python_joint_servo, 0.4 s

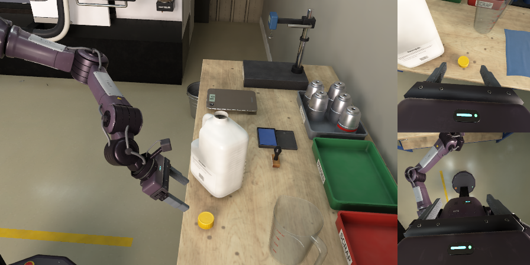R joints 169 17 -124 81 49 115 -78, 307 -26 661, 0 0 -100, 0 -100 0, 110. L joints 66 15 -79 77 -50 -61 127, 652 8 123, 71 7 -70, 9 -100 0, 82. Torso joints 857. Camera 714 -591 795, -4 79 -61, 100 7 3
right.servo_j([2.945, 0.289, -2.160, 1.406, 0.858, 2.007, -1.359])
right.gripper.move(0.110)
left.servo_j([1.148, 0.264, -1.380, 1.350, -0.880, -1.063, 2.224])
left.gripper.move(0.082)
torso.move(0.857)

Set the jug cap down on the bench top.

finish()
